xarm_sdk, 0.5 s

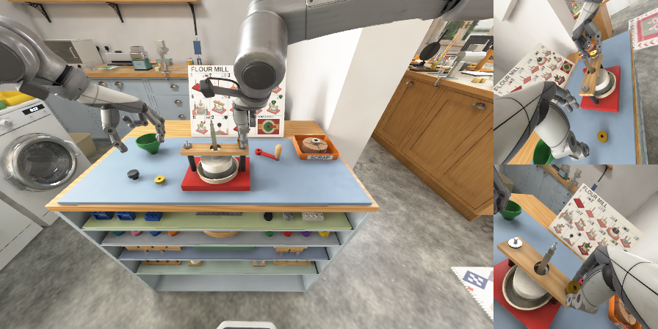R 536 22 147, 0 1 -100, 99 15 0, 13, tips 15 30 134, 16 70 135, 7 48 67, -11 47 60. L 504 281 157, 0 0 -100, -67 74 0, 70, tips 12 -8 134, 26 -93 136, 7 -94 135, -11 -43 71. Camera 140 3 383, 77 1 -63, 2 -100 0
right.set_servo_cartesian([535.6, 21.7, 147.1, -180.0, -0.8, 98.6])
right.set_gripper_position(106)
right.move_thumb(15.2, 30.3, 134.1)
right.move_index(16.2, 70.4, 135.3)
right.move_middle(7.2, 48.4, 67.4)
right.move_ring(-10.8, 46.6, 60.1)
left.set_servo_cartesian([504.2, 281.2, 156.6, 180.0, 0.2, -137.6])
left.set_gripper_position(573)
left.move_thumb(11.5, -7.6, 133.9)
left.move_index(25.7, -93.3, 135.7)
left.move_middle(6.7, -94.2, 135.0)
left.move_ring(-10.7, -43.2, 70.9)

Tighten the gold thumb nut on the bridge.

right.set_servo_cartesian([536.5, 21.5, 146.3, -180.0, -0.2, 49.3])
right.set_gripper_position(2)
right.move_thumb(15.9, 40.1, 131.7)
right.move_index(18.2, 58.9, 132.4)
right.move_middle(7.2, 48.4, 67.7)
right.move_ring(-10.8, 46.5, 60.1)
left.set_servo_cartesian([504.2, 281.0, 156.6, 180.0, 0.3, -137.6])
left.set_gripper_position(570)
left.move_thumb(12.0, -8.2, 134.0)
left.move_index(25.7, -93.4, 135.7)
left.move_ring(-10.7, -43.2, 71.0)
